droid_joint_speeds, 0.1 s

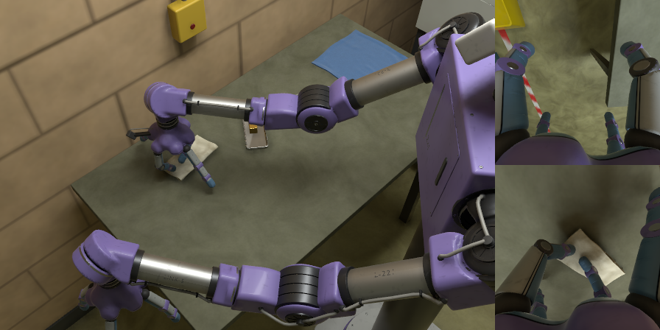R joints 49 -2 45 37 -116 161, 742 -234 30, 0 0 -100, -52 -86 0, 17, tips 0 -19 177, 143 0 160, 0 17 176, -140 0 163. L joints 49 0 55 48 -131 138, 736 258 92, 0 0 -100, 0 -100 0, 195, tips 0 110 179, 110 0 179, 0 -110 179, -110 0 179. Camera 365 681 1244, 11 -61 -79, -99 -14 -3

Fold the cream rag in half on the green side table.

[-0.02, 0.01, -0.01, -0.04, 0.08, 0.00, 0.96, 0.000, -0.021, 0.015, 0.016, 0.000, -0.008, 0.000, 0.038, 0.021, -0.012, 0.000, -0.012, 0.00, 0.00, 0.01, 0.00, 0.00, 0.00, 0.00, 0.000, 0.000, 0.000, 0.000, 0.000, 0.000, 0.000, 0.000, 0.000, 0.000, 0.000, 0.000]
